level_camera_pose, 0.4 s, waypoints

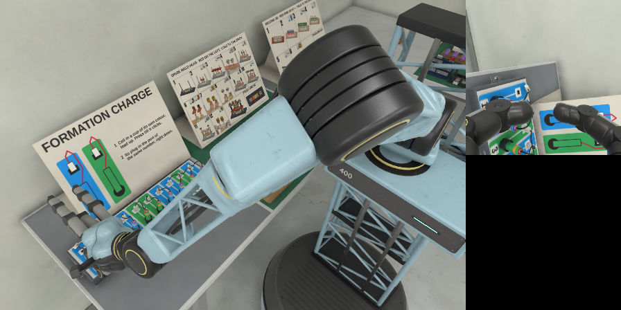R -354 748 453, -74 55 38, -31 -79 53, 23, tips 0 -24 157, 30 125 157, 0 22 161, -30 125 157. Base. Camera 915, 0 70 71, 100 -1 0
R411687363426555538469421553023t500500500i500500500m500500500r500500500 B500500500

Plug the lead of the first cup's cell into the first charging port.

R407686367431569524436427525023
